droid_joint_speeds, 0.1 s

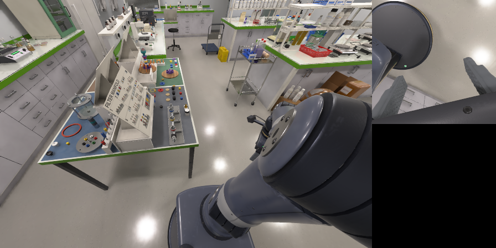R joints 45 3 112 0 65 -94, 257 -196 256, 0 0 -100, 76 -65 0, 86. Torso joints 528. Base. Head -6 49. Camera 17 144 751, 65 -7 -75, -11 -99 0

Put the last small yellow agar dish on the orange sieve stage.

[0.00, 0.00, 0.00, 0.00, 0.00, 0.00, 0.22, 0.000, 0.000, -0.038, 0.11, 0.00, 0.00]
